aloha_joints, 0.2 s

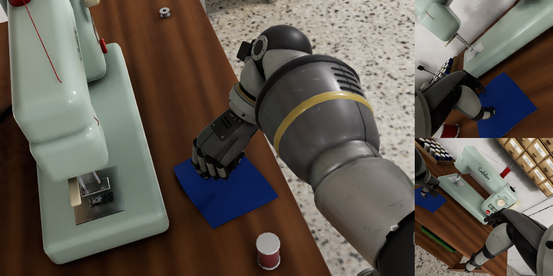R joints 51 123 -34 132 -83 42 -151, 448 -396 1103, 0 0 -100, 100 0 0, 81, tips 13 -10 103, 18 89 104, 3 90 105, -11 90 102, -24 88 86. L joints 96 -5 -94 87 44 -95 104, 568 -162 921, 0 0 -100, -98 -20 0, 21, tips 13 -16 104, 13 -63 105, 5 -37 63, -8 -34 55, -18 -33 50. Torso joints 212. Camera 640 264 1520, -9 -63 -77, -95 28 -12
[1.668, -0.083, -1.647, 1.523, 0.763, -1.667, 1.808, 0.26, 0.013, -0.016, 0.104, 0.013, -0.063, 0.105, 0.005, -0.037, 0.063, -0.008, -0.034, 0.055, -0.018, -0.033, 0.050, 0.892, 2.153, -0.598, 2.295, -1.456, 0.737, -2.640, 1.00, 0.013, -0.010, 0.103, 0.018, 0.089, 0.104, 0.003, 0.090, 0.105, -0.011, 0.090, 0.102, -0.024, 0.088, 0.086, 0.212]

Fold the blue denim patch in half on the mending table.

[1.601, -0.078, -1.632, 1.490, 0.693, -1.645, 1.780, 0.26, 0.013, -0.016, 0.104, 0.013, -0.063, 0.105, 0.006, -0.037, 0.063, -0.009, -0.034, 0.055, -0.018, -0.033, 0.049, 0.894, 2.154, -0.600, 2.296, -1.454, 0.737, -2.642, 1.00, 0.013, -0.010, 0.103, 0.018, 0.089, 0.104, 0.003, 0.090, 0.105, -0.011, 0.090, 0.102, -0.024, 0.088, 0.086, 0.212]
